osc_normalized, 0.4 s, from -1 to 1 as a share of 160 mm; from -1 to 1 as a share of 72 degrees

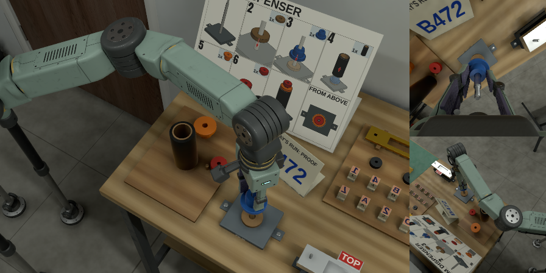R 850 -101 133, 1 0 -100, 50 -86 0, 35. Camera 871 -544 1005, -14 54 -83, 98 19 -4

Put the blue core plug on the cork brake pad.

[0.001, -0.001, -0.064, 0.000, 0.000, 0.000, 0.53]
